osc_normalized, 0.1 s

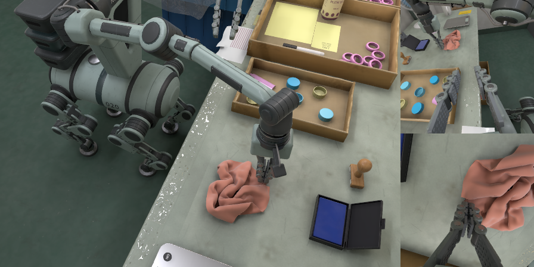R 726 -434 770, 4 -3 -100, -98 -17 -4, 0. L 515 -126 921, 15 -83 -53, -98 -18 0, 32. Camera 724 -878 1500, -21 56 -80, 94 35 0

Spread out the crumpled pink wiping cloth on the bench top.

[-0.002, 0.003, 0.010, -0.006, -0.003, 0.001, 1.00, 0.000, 0.000, 0.000, 0.000, 0.000, 0.000, 0.45]
